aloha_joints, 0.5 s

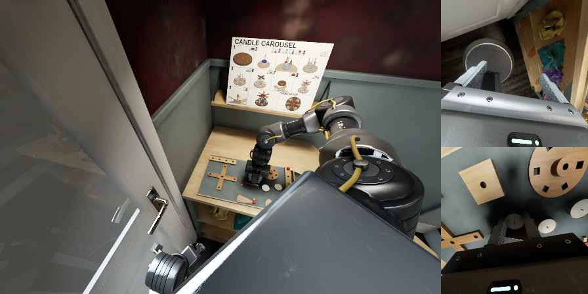R joints 61 68 -102 105 -54 -20 -2, 354 -464 30, 0 0 -100, -83 -56 0, 36. L joints -5 5 -55 122 -1 -100 60, 253 -19 60, 13 -22 -97, 7 -97 23, 110. Torso joints 902. Base. Head -38 47. Camera 113 -50 748, 54 -42 -73, -62 -79 0
[-0.086, 0.084, -0.955, 2.127, -0.009, -1.749, 1.053, 1.00, 1.068, 1.185, -1.780, 1.833, -0.947, -0.341, -0.035, 0.33, 0.902, 0.000, 0.000, 0.000, -0.664, 0.814]

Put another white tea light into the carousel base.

[-0.086, 0.084, -0.955, 2.127, -0.009, -1.749, 1.052, 1.00, 1.135, 1.233, -1.745, 1.923, -1.054, -0.326, 0.024, 0.00, 0.902, 0.000, 0.000, 0.000, -0.664, 0.814]
